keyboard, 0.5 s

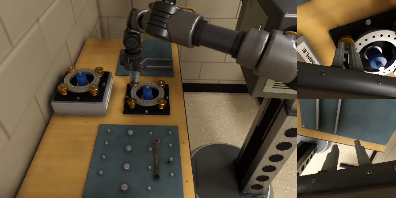R 98 569 1130, 0 100 0, -41 0 91, 36. L -65 670 852, 0 100 0, 85 0 -53, 12. Base. Camera 727, 0 68 73, 100 0 0

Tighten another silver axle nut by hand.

L> a1 e58 x12
